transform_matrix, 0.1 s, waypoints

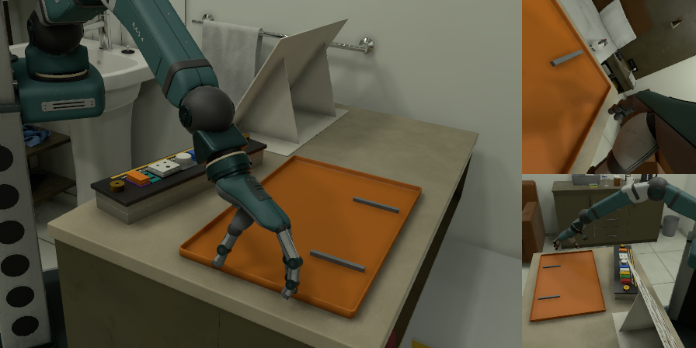R 198 -745 35, -24 -18 -95, 52 -85 3, 96, tips 15 -12 123, 24 106 124, 6 106 126. Base. Camera -97 -1274 475, 44 79 -43, 89 -46 6
matrix: 0.822 0.519 -0.237 0.198 0.487 -0.854 -0.181 -0.745 -0.296 0.033 -0.954 0.035; gripper: 0.096; thumb: 0.015 -0.012 0.123; index: 0.024 0.106 0.124; middle: 0.006 0.106 0.126
base: 0.000 0.000 0.000

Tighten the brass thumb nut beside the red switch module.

matrix: 0.823 0.521 -0.224 0.199 0.493 -0.853 -0.173 -0.744 -0.281 0.033 -0.959 0.025
